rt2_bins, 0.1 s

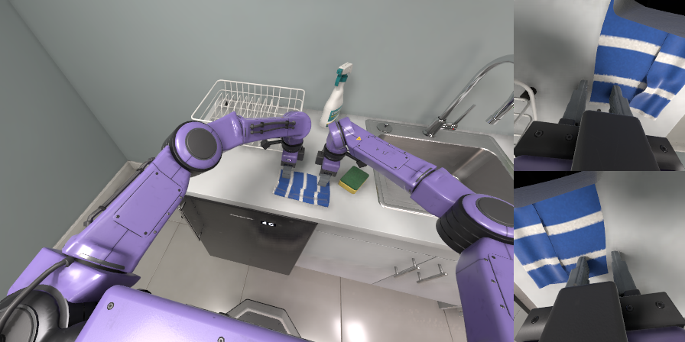R 606 -116 13, -2 1 -100, 100 -6 -2, 37. L 612 16 13, -3 -1 -100, -100 -1 3, 36. Camera 124 17 598, 61 14 -78, 23 -97 0

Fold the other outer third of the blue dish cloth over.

0 128 128 127 128 128 128 156 128 128 127 128 128 128 158
